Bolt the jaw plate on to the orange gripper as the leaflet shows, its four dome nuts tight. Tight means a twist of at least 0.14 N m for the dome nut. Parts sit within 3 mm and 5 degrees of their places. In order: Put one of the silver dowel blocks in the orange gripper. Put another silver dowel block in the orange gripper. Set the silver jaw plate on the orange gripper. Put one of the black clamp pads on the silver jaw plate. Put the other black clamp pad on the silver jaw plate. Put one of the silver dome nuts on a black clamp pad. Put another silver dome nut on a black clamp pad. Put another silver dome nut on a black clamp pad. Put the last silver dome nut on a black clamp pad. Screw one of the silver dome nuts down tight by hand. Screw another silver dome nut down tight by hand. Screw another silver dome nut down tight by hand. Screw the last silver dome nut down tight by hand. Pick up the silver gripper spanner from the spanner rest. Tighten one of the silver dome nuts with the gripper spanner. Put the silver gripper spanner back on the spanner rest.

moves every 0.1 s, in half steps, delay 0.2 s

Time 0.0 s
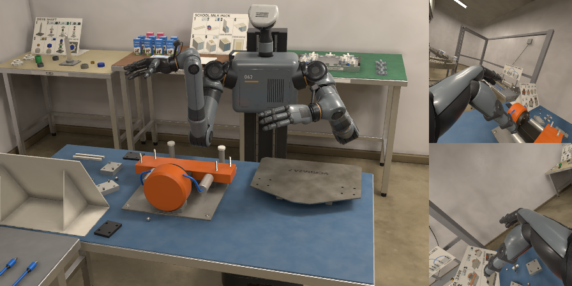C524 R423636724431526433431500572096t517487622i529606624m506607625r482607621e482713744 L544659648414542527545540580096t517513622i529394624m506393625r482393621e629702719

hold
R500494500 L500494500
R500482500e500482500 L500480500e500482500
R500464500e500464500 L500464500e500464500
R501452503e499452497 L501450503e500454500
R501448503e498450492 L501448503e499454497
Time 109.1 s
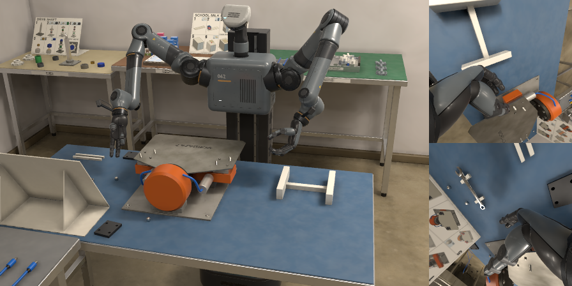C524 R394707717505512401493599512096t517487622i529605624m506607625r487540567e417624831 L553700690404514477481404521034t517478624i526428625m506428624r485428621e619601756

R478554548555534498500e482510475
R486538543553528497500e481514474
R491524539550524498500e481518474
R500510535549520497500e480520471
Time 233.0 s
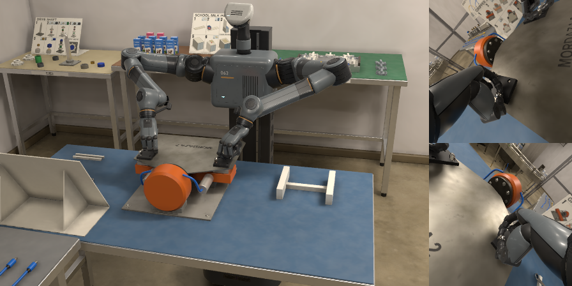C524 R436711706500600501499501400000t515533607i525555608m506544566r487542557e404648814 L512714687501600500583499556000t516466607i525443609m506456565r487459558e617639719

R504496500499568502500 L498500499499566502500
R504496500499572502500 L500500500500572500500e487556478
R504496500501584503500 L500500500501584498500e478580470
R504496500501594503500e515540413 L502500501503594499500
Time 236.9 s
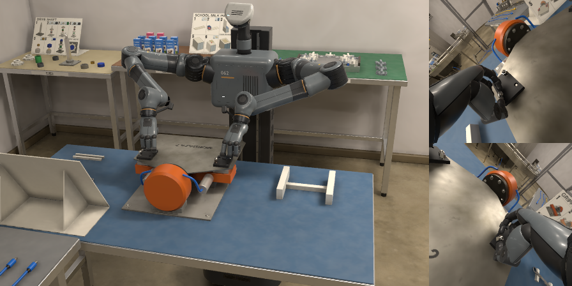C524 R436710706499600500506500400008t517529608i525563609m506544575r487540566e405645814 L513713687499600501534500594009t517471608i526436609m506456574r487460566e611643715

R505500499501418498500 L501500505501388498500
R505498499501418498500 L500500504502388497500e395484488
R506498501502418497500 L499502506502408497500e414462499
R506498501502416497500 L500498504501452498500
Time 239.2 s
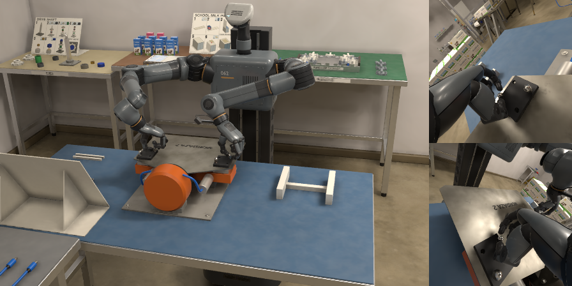C524 R438710706500600500596500527008t517529608i525563609m506544575r487540566e409658783 L513713688500600500422500563009t517472608i526436609m506456575r487460566e580640709

R500502500t500504500i499495500 L500502500t500495500i500505500
R500506500 L500506500
Rt500501500i499495500 Lt500499500i500505500
Rt500497500i499495500 Lt500503500i499505500
Ri499495500 Li499505500
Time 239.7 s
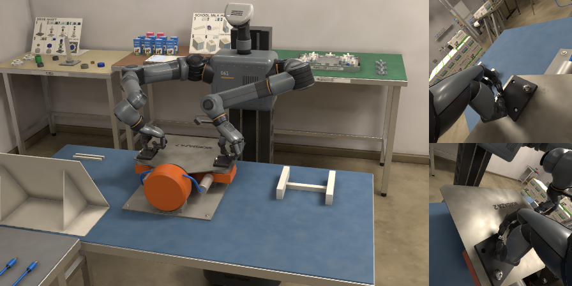C524 R438711706500600500596500527003t517531608i525559609m506544575r487540566e409658783 L513714688500600500422500563004t517469608i525440609m506456575r487460566e580640709

R503500499499504502500t500500499i500499499 L501500498500508500500i500503500
R498500499499530502500t501505498i500497497m500500499r500500499 L500500500500546500500t501497499i500502498m500500499e530482504
R497500498498558499500t501507498i500496497m500500497r500500497 L498500499500588500500t501494498i500503497m500500497r500500497
R497500501498572499500t501505499i500496498 L498498499500608500500
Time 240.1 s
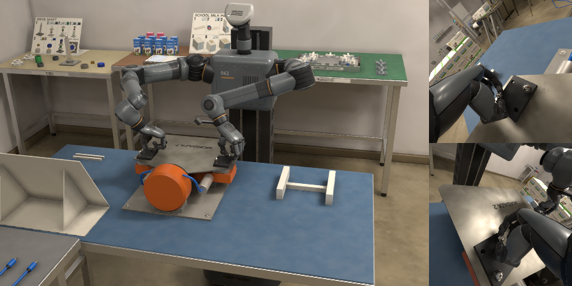C524 R438711706499600500597501524004t517529607i525556609m506544575r487540566e409658783 L513714687500600500426500567005t517472608i525444609m506456575r487460566e580640709

R498500499499576502500t501504499i500495498m500500497r500500497 L501498498498612499500t501495498i500504498m500500497r500500497e595486520
R497500498499576502500t501505498i499495497m500500497r500500497 L499498497498614499500t501495498i500505497m500500497r500500497
R496500500499574502500t502506497i500494496m500500497r500500497 L498498499500612500500t501494498i500506497m500500497r500500497
R496500500499574502500t502507497i500493496m500500497r500500497 L498500499499614502500t500493497i499507496m500500497r500500497e586498536
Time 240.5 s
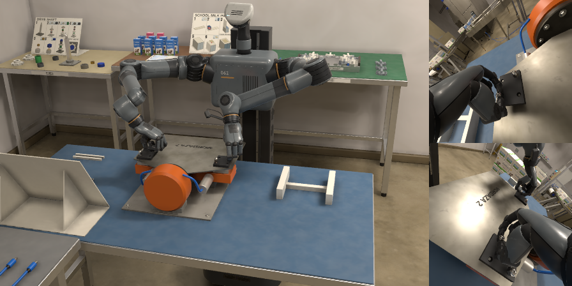C524 R437711705499600500596501472001t517531607i525555608m506544571r487541563e406654794 L512714687501600500495500600002t518469607i525444608m506456571r487460563e596637711

R496500500497574501500t502508497i499492496m500500497r500500497 L500498500499612502500t501492497m500500497r500500497
R495500501497566501500m500500497 L500498500499598502500m500500497
R496500502500556500500t502510497i499491496m500500497r500501498 L500500500502584501500m500500497r500499498e510468518
R497500501500550500500m500500497 L500500500502574501500m500500497
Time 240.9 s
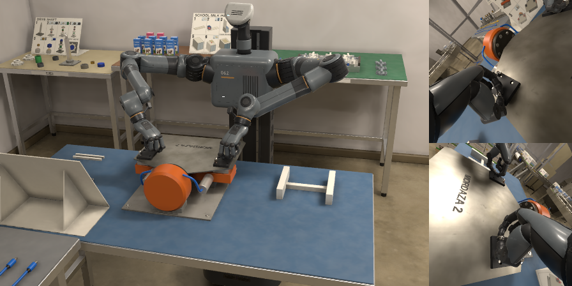C524 R436711705499600500568500427001t517532607i525555608m506544567r487541559e404649806 L512714687501600500569499572001t517467607i525444608m506456567r487460559e612636718

R497500501499544502500 L498498499500566500500t501494497i499508495m500499498r500499499
R497500501499540502500i499491495m500501499r500501499 L499498497500560500500
R497502501500538500500 L499498497500556500500t502494497m500499499r500499499e493518489
R497500501500540500500 L498500499500558500500e507558481
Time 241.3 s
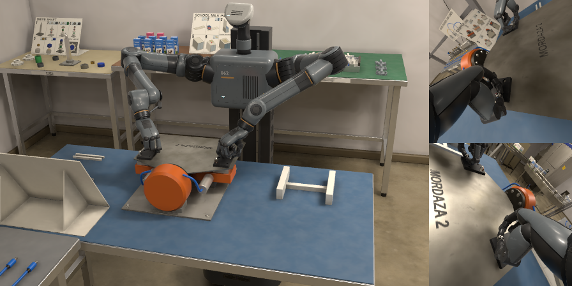C524 R436711706499600500539500408000t516533607i525555609m506544564r487542557e405646812 L511714687501600500596499527001t517467607i525444608m506455564r487459558e612629720

R497500501499548502500 L500500500500570500500t502491497i499510496r500499499e502588473
R497500501499556502500 L500498500501586498500e485594470
R496500502499564502500e499504495 L500498500503596499500
R496500502499570502500 L501500503503606499500
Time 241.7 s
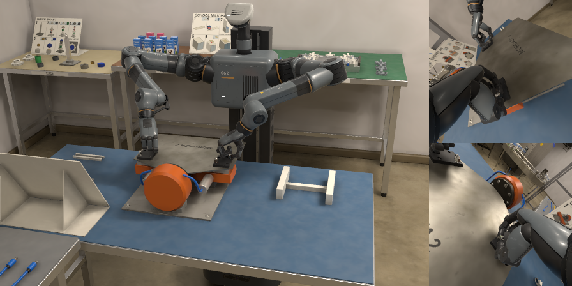C524 R436711706500600500507500400001t516533607i525555609m506545564r486542557e405645814 L511714687501600499598499479001t517467607i525445608m506455563r486458557e612639716

R496500502499574502500 L501500503503584499500
R498500503499574502500 L500500500503538499500
R498498503499576502500
R499498502499576502500
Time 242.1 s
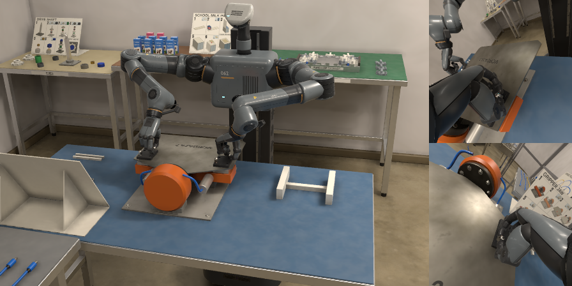C524 R435711707500600500457500410001t516532608i525555609m506545564r486542557e404648811 L511714688500600500567500425001t516467607i525445609m506455563r486457556e601651710

R499498502499574502500
R501498503499574502500e513524433
R501498503502574501500 L500500500500502500500
R501498503502574501500
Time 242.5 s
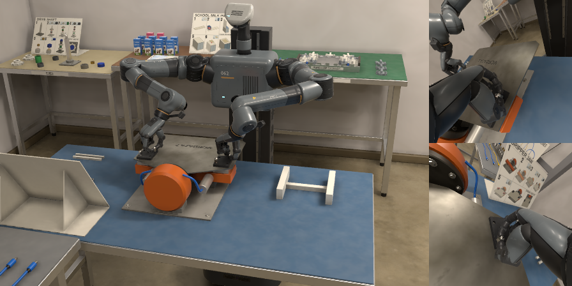C524 R435711707500600499416500446001t516532608i525554609m506545564r486542557e405655799 L511714688500600500566500425001t516467607i525445609m506455563r486457556e599652710

R501498503501556503500e517504449 L500500500500500500500
hold
Rt503509496i499493496
R497498501501500498500t503510495i499492495
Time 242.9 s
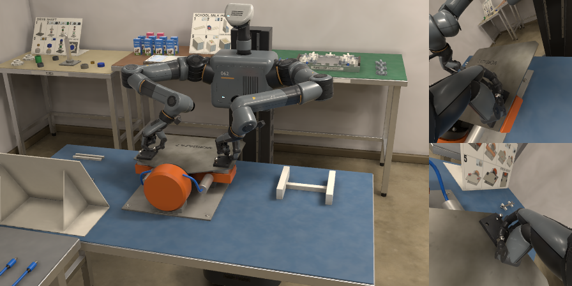C524 R436711708499600499401499489001t516532608i525554609m506545564r486542557e408659786 L511714688500600500566500425001t516467607i525445609m506455563r486457556e599652710

Rr500501500
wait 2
R500494500t503508497i500494497 L500496500t502494497i499507496
R500492500t501502499i500498499 L500494500t501498499i500502499
Rt500499500i500501500 Lt500501500i500499500
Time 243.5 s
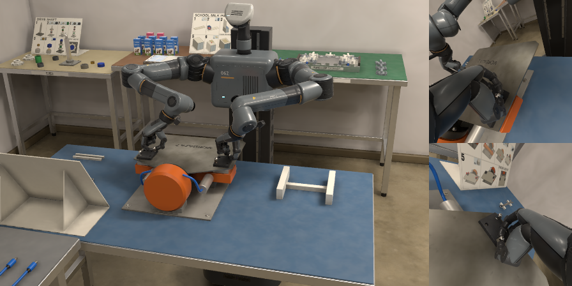C524 R436711708499600500401499490001t516532608i525554609m506545564r486543557e408658785 L511714688500600500566500425001t516467607i525445609m506455563r486457556e599651710

R500494500500494500500t500499499 L501494498500492500500t500501500i500499500
R498496499501466498500t500499499i500502499 L501496498500454500500t500502500i500499500
R498500499499438497500t500498499i500503499 L501498498500414500500t500503500i500498499e566468526
R498500499499428497500t501495501i501507500m500499502r500499502 L503500499499400502500t501505500i501493499m500501502r500501502
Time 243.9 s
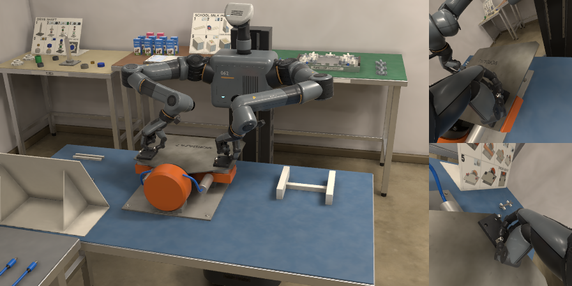C524 R436710708499600500401499488004t516530608i525556609m506545564r486543557e408657785 L511713688500600500567500426004t516469608i525443610m506455563r486457556e600651710

R498500499501428498500t501496500i501507500m500500506r500498505 L501498498499402502500t501503500i501493499m500501506r500501505e546426535
R499502497501438498500t501499500m500499507r500497507 L498500499499416502500t501500500m500502507r500502506e515404533
R499502497499448497500t501503499i500502500m500499507r500498506 L499498497499432502500i500499500m500501507r500502506e497408528
R501502498499456497500m500500505r500499505 L502500501501442503500t500498500i500501500m500500506r500501505
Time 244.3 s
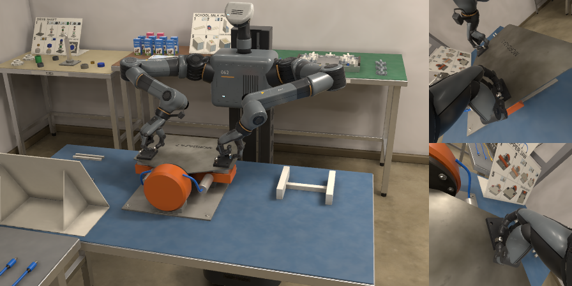C524 R435710707499600500417499444011t516525608i525562609m506544566r487542559e405653797 L511713687501600500599499483010t517473607i525437609m506456566r487458559e612641716

R503502499501460498500t500503500 L503500502501446503500e495458516
R501500498501458498500m500501502 L503500502502442501500r500500502
R499500497499454497500t500501500m500500501 L501500503500436500500r500500501
R499500497499450497500 L502502501499430502500
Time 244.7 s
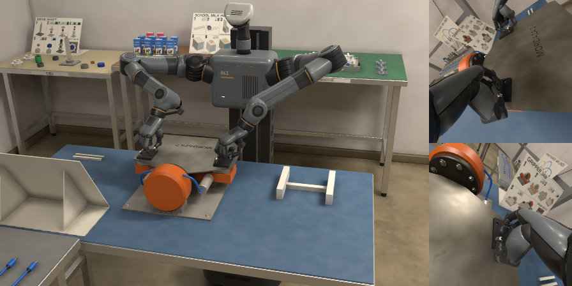C524 R435710707499600500441500419009t517528607i525564609m506544574r487540566e404650806 L511713686501600500596499529009t517471607i526436609m506456574r487460565e611627720

R501500498499446497500 L501498498498424503500e497522489
R501500498501434498500 L503498499499408502500
R501502498501424498500 L502498501500394500500e442502472
R502500497499420497500 L499500502500390500500
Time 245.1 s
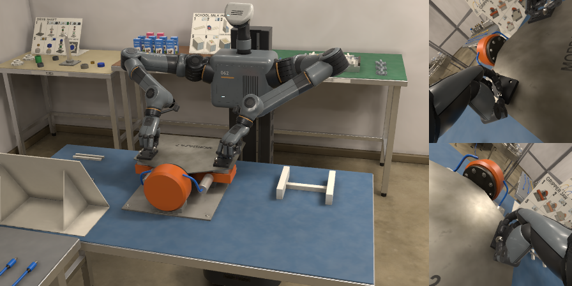C524 R435710706500600500475500403008t517529607i525564609m506544575r487540566e405646812 L512713687500600500569499572008t517471607i525436609m506456574r487460566e612630719

R502500497499422497500 L499500502500392500500e410496471
R502500497501422498500 L501502503500392500500
R505500499501422498500 L502500504500392500500e404502481
R507498500501420498500 L501500503501392498500
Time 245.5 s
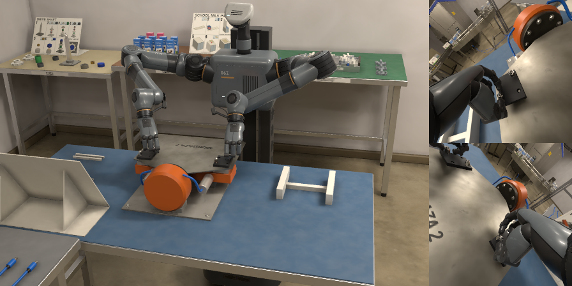C524 R436710706499600500530500405008t517529607i525564609m506544575r487540566e405644813 L512713687499600500498500600008t517471607i525436609m506456574r487460566e598631714

R506498501501418498500 L500498504501400498500
R506500501502416497500 L499500506504438498500
R506500501502418497500 L500502504504478498500
R506498501503416499500e513524428
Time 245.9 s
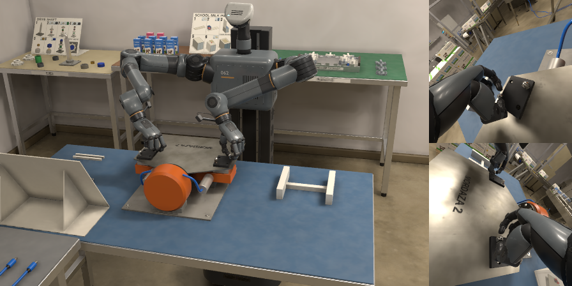C524 R436710705499600499578500437008t517529607i525564609m506544575r487540566e405647805 L513713687499600499429500570008t517471607i525436609m506456574r487460566e580633711

R505498503502416501500 L502500501500500500500e496492502
R504498505502418501500
R502500504503426499500
R501500503504454500500
